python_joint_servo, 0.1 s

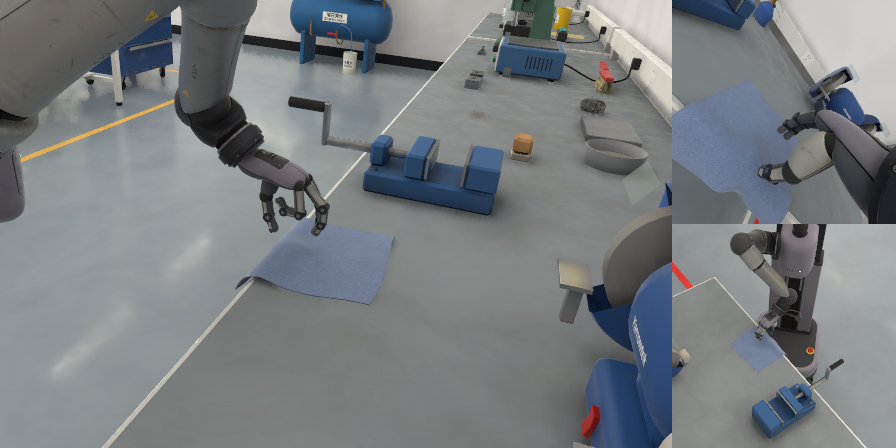R joints 132 15 44 125 77 80 -36, 445 -82 846, 13 -13 -98, 72 -66 19, 50, tips 13 8 105, 20 70 106, 5 71 105, -8 33 56. Torso joints 657. Camera 161 -702 1197, 44 78 -45, 89 -45 8
arm.servo_j([2.308, 0.261, 0.769, 2.180, 1.342, 1.398, -0.636])
arm.gripper.move(0.050)
arm.move_thumb(0.013, 0.008, 0.105)
arm.move_index(0.020, 0.070, 0.106)
arm.move_middle(0.005, 0.071, 0.105)
arm.move_ring(-0.008, 0.033, 0.056)
torso.move(0.657)

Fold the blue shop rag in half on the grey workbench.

arm.servo_j([2.290, 0.388, 0.752, 2.121, 1.374, 1.276, -0.814])
arm.move_thumb(0.013, 0.008, 0.104)
arm.move_index(0.021, 0.070, 0.106)
arm.move_ring(-0.008, 0.034, 0.055)
